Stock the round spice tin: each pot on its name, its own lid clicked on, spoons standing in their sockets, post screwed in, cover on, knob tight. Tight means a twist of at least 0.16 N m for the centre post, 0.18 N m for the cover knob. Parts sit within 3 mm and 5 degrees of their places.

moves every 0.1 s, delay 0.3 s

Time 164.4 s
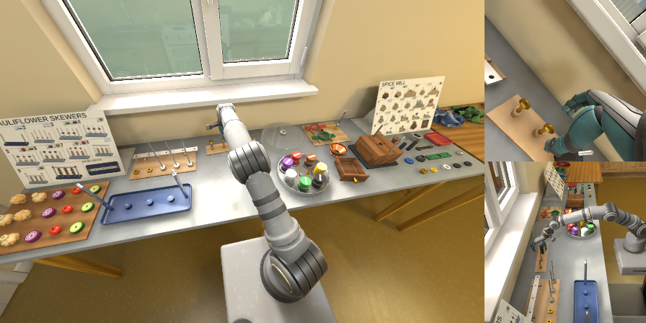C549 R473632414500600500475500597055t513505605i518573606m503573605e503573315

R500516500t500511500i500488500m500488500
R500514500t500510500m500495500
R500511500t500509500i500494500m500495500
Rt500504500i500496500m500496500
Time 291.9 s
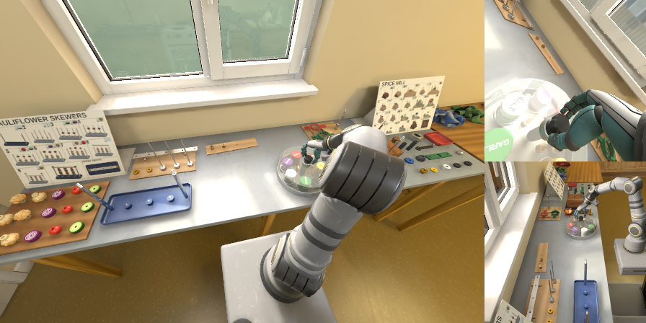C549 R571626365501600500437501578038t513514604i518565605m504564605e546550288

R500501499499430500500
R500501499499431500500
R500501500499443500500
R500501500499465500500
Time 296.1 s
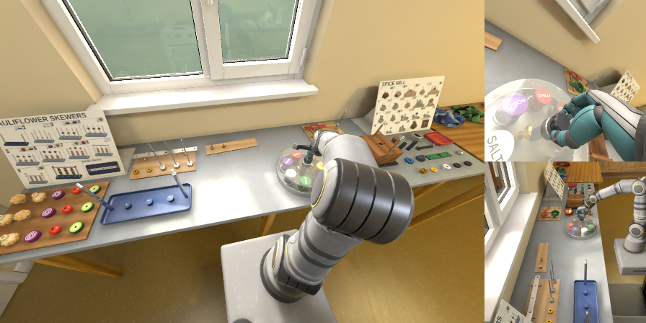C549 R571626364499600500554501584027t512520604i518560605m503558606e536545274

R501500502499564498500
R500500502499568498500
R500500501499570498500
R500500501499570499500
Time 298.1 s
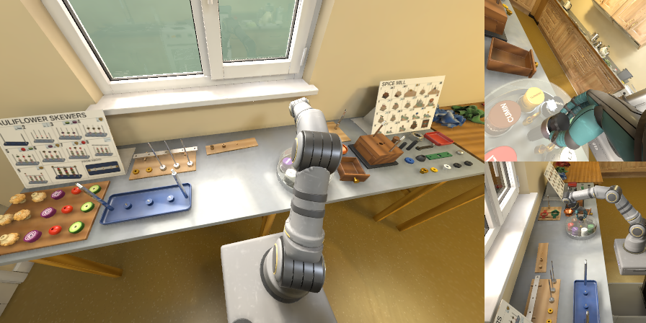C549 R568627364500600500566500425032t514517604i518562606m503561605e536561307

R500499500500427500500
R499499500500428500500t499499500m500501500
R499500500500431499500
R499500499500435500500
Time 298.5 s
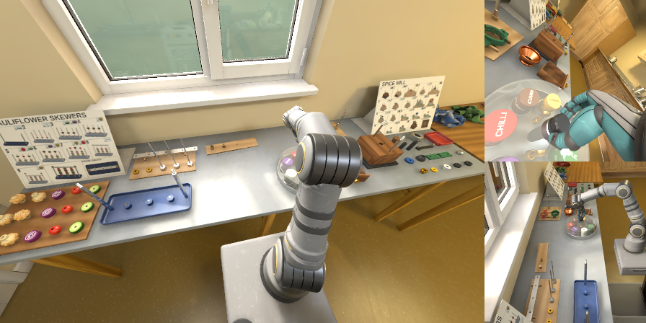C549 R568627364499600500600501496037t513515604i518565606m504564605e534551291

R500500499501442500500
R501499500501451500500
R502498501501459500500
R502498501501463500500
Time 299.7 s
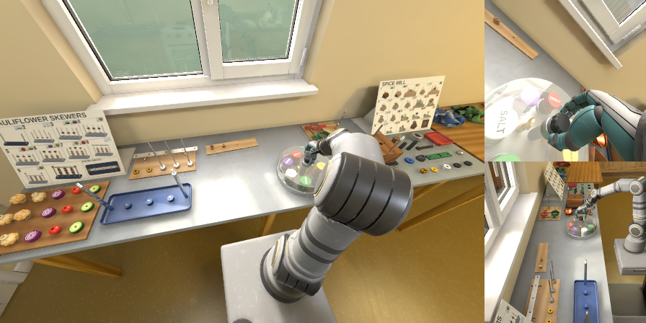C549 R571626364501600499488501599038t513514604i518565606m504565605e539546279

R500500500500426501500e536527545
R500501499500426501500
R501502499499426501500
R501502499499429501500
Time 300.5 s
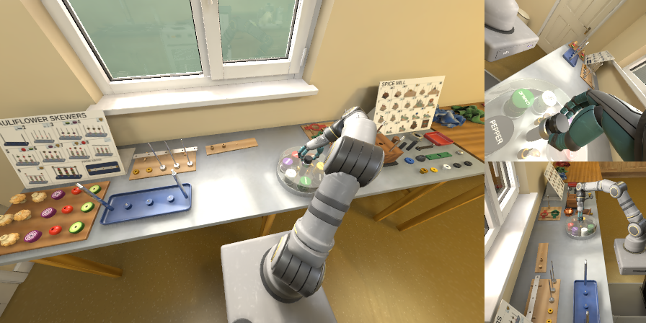C549 R569627367499600501402500482038t513514604i518565606m504565605e555564309

R500500500
hold
hold
Rt500505500i500494500m500495500
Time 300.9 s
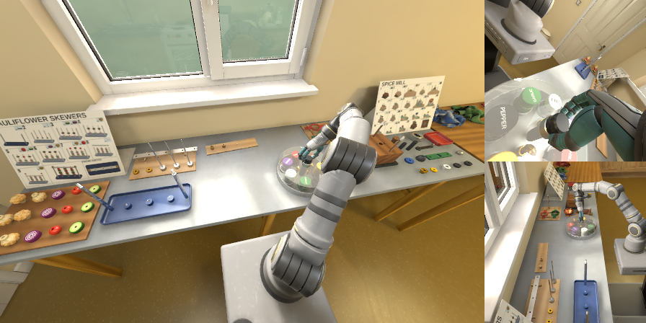C549 R569627367499600501404500473038t513514604i518565606m504565605e555566310

hold
Rt500505500i500494500m500495500
Rt500499500i500499500m500495500
Rt500499500m500495500
Rm500495500
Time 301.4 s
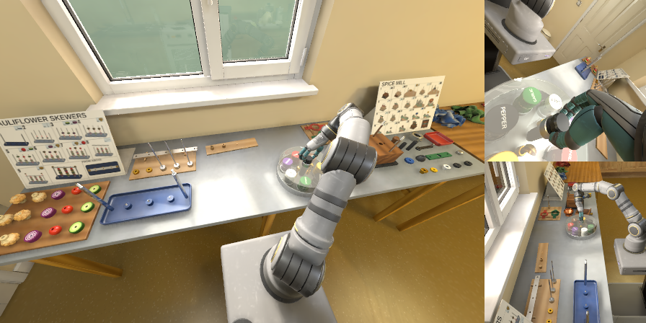C549 R569627367500600501404500473031t513517605i518560606m504560605e555566310

R500500500500503500500t501508499i500493499m500498499
R500500500500509500500t501516497i500488497m500496498
R500500500500521500500t502519496i500487497m500495498
R500500500500539500500i499487497m500493498
R500500500500554500500t503518496
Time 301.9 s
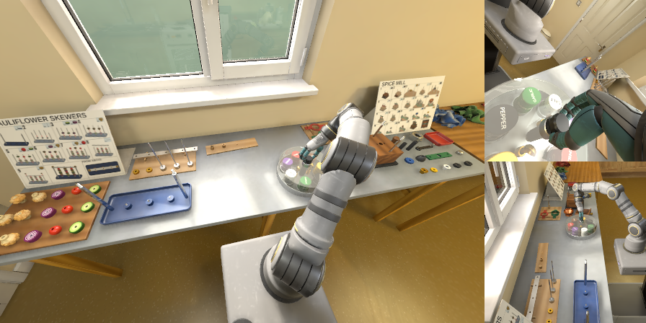C549 R569627367500600501403500475029t512517605i518559606m504558606e555565310

R500500500500563500500t503519495
R500500500500566500500t503522494i499486496m500494498
R500500500500566500500t504524493i499485495m500493497
R500500500500566500500t504526492i499483494
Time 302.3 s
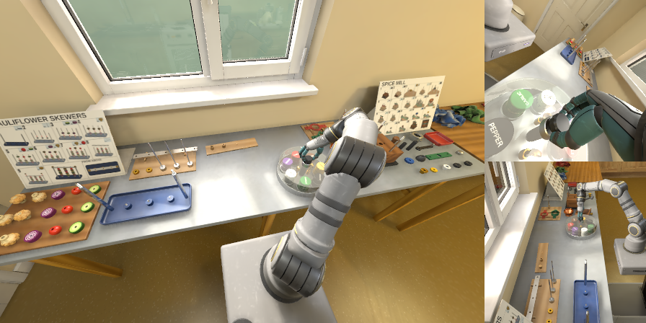C549 R568627367500600501402500520027t512518605i518558606m504556605e552557301

R500500500500566500500
R500500500500564500500i500484495
R500500499500558500500
R499500499501551500500
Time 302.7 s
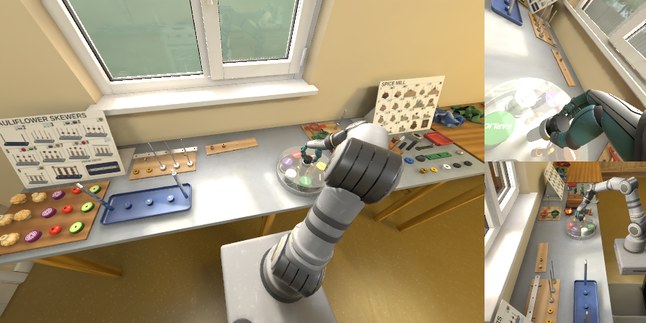C548 R569627369501600500445501583026t512518604i517558605m503556605e542549289

R499500500501545500500
R498500501501541500500
R498500501500538500500
R498500501500536499500t505523492i498482494
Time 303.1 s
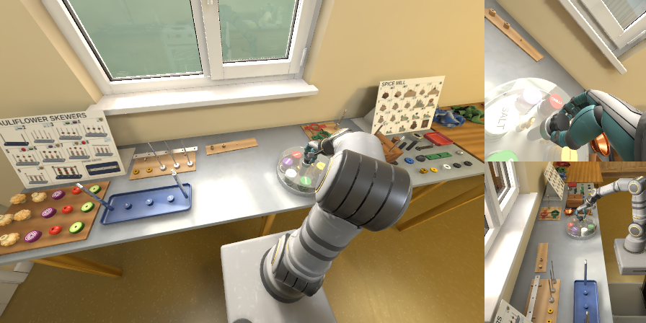C548 R570627368500600499509501600026t511519604i519559606m503557605e536546280

R498500501500539499500
R499500501500543499500
R500500502500544498500
R500499502501532498500
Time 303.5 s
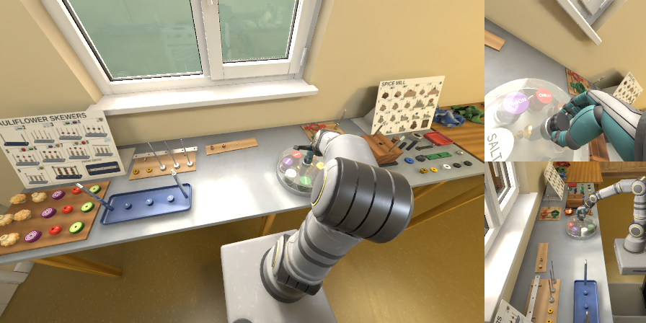C548 R570627368499600499551501586026t511520604i518559606m503557605e534546279

hold
hold
hold
hold
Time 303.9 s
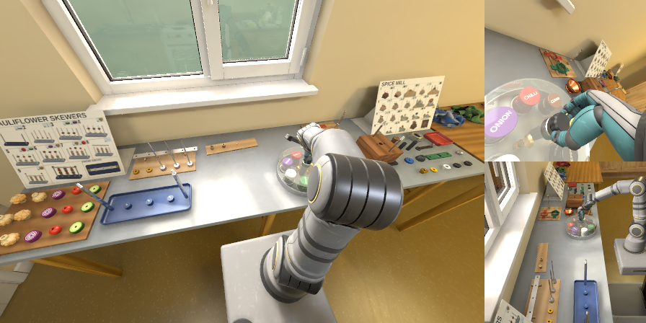C548 R570627368500600500583500556026t511519604i518559605m503557605e534547282

R499499502499502500500
R499500501499514500500
R499500501499528500500
R499500502500538500500
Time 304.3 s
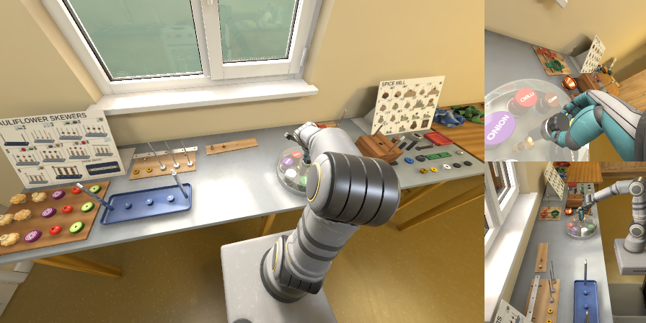C548 R570627368500600500585500553026t511519604i518559605m503557605e534547283

R499499502500542500500
R499499501500543499500
R499500501499541499500t507524493
R499500501499530499500
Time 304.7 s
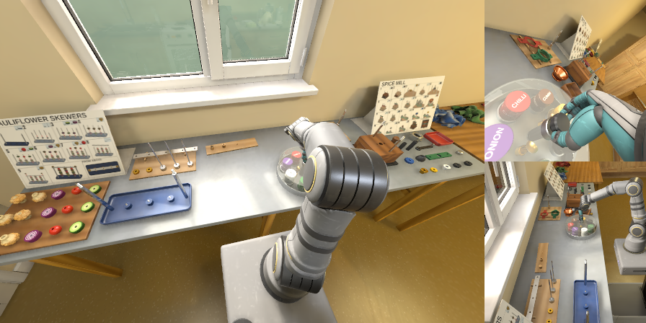C548 R570627368500600500598500519026t510519604i518559605m503557605e534548290

hold
hold
Rt510524492m501491497
hold
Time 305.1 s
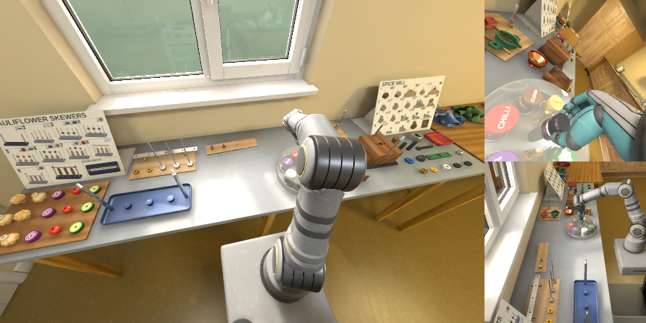C549 R569627367500600500598500482026t509519604i518558605m503558605e534551297

hold
R500499501500510501500
R500499501500519501500
R500500501500526500500t511524492
R499500501500526500500
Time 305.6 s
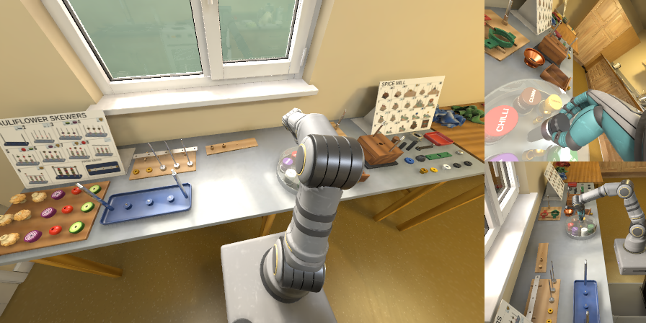C548 R570627368501600500598499481026t510519604i518558605m504558605e534552299

R499500501500519500500
hold
hold
hold
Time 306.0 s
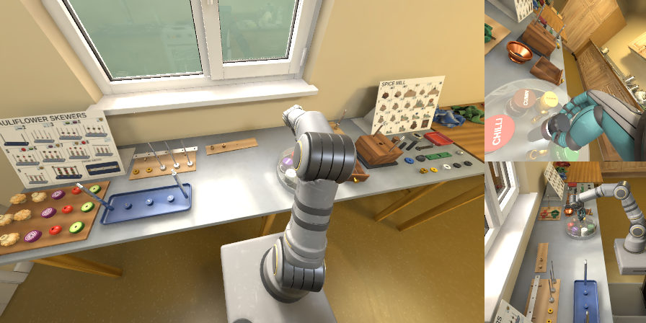C548 R570627368500600500589500455026t510519604i518558605m504558605e535555305

Rt512524492i498482494
hold
Rt507513498i499491498m500495499
Rt499500500i501500500m500499500
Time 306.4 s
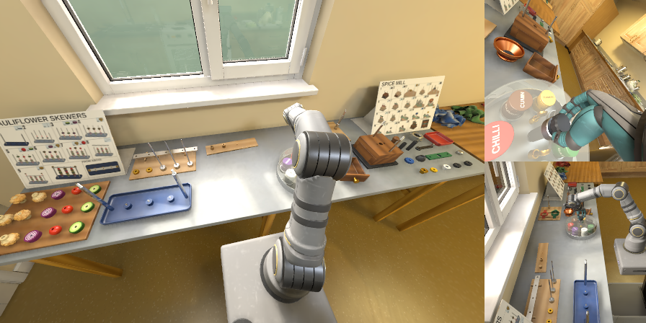C548 R570627368500600500587500451026t510519604i518558605m504558605e535556305

Rt499499500i500501500m500501500
Rt499499500i500502500m500502500
R500500500499499500500t500498500i500502500m500502500
R500500500500497500500t500497500i500502500m500502500
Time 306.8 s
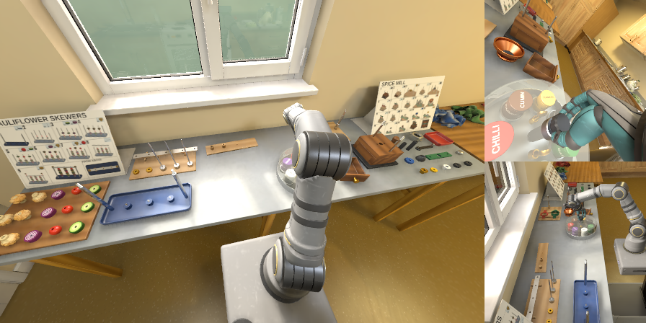C548 R570627368500600500587500450028t510518604i519559606m504559606e535556305

R500500500500497500500t502495500i499504500m500505500
Rt502497500m500504499
Rt503498500m500502499
Ri499500500
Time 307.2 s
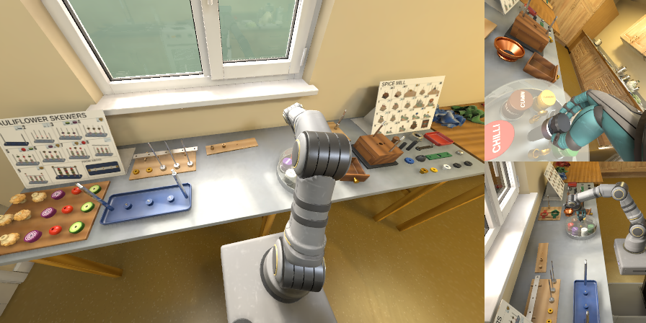C549 R569627367500600500588500452033t509516604i519562606m504562606e534555304

Rt501500500
hold
R500498500t500497500i500503499m500503500
R500492500t501492500i501509499m500509500
R500485499t501487500i501514500m500514500
R499475494
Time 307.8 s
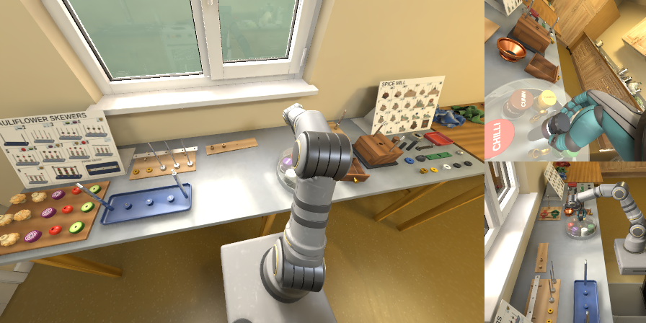C549 R569627367500600500588500453038t512514604i517564606m504565605e534555303

R496468487
R493461478t500497500
R491456471
R490456468
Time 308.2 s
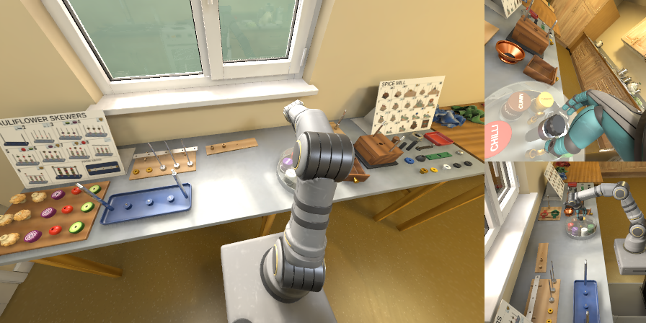C549 R569621366500600500588500453063t513502604i518578605m504578605e534553300

R491461469
R492472475
R494483482
R497493490
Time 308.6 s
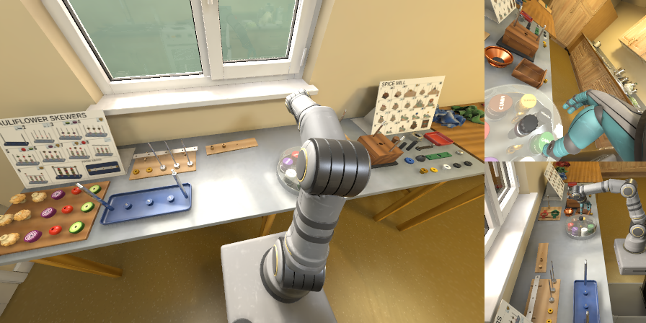C549 R565607357500600501588500453066t513500604i518579605m504579605e532548288

hold
hold
hold
hold
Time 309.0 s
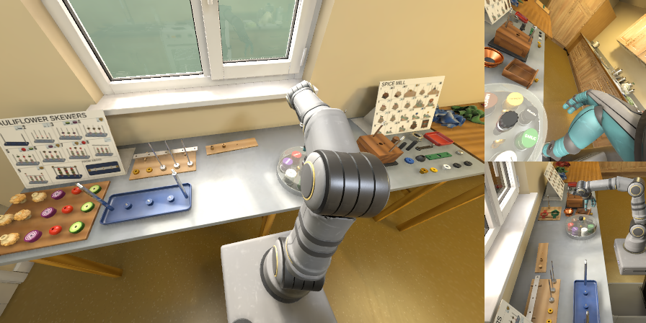C548 R564602352500600500588500453066t513500604i518579605m504579605e532547284

hold
hold
hold
hold
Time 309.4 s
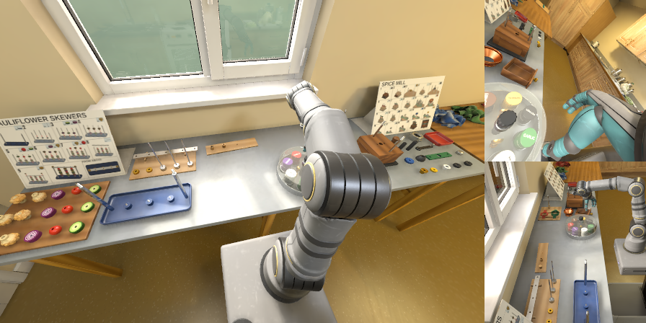C548 R564602352500600500588500453066t513500604i518579605m504579605e532547284

hold
hold
hold
hold
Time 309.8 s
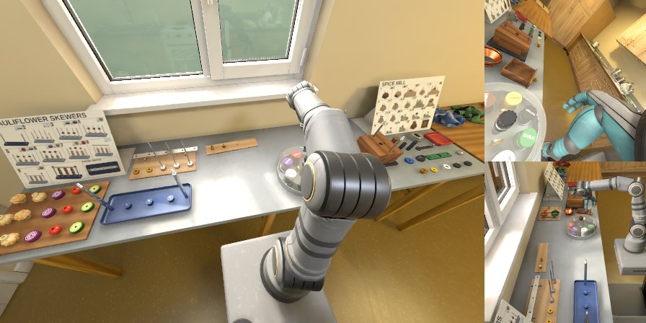C548 R564602352500600500588500453066t513500604i518579605m504579605e532547284

done
